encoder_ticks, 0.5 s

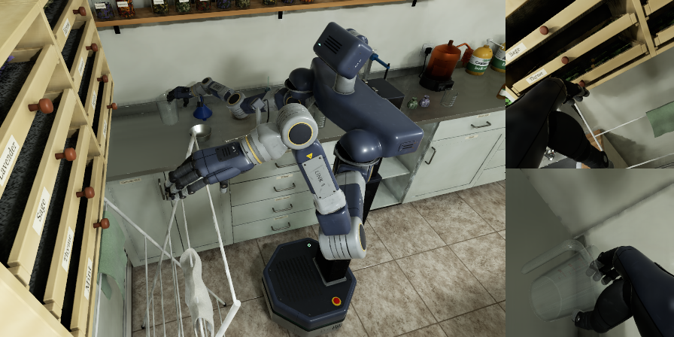R joints 48 70 64 23 5 -44 -101, 551 -778 117, 34 -44 -83, 91 -8 42, 55, tips 15 12 124, 21 81 125, 4 82 125, -12 82 122, -27 84 109. L joints 54 101 -27 78 66 -94 21, 547 337 560, 41 -13 -90, -91 -8 -40, 96, tips 15 12 123, 21 -106 124, 4 -106 125, -13 -107 122, -28 -104 102. Torso joints 652. Camera 562 807 1024, -20 -71 -67, -96 27 0
2595,2847,2780,2312,2104,1548,899,55,15,12,124,21,81,125,4,82,125,-12,82,122,-27,84,109,2658,3192,1744,2932,2801,975,2289,96,15,12,123,21,-106,124,4,-106,125,-13,-107,122,-28,-104,102,652

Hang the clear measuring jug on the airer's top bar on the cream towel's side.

2595,2847,2780,2312,2104,1548,900,41,15,19,124,21,73,125,4,73,125,-12,73,122,-27,75,109,2658,3191,1744,2932,2801,975,2289,96,15,12,123,21,-106,124,4,-106,125,-13,-107,122,-28,-104,102,652
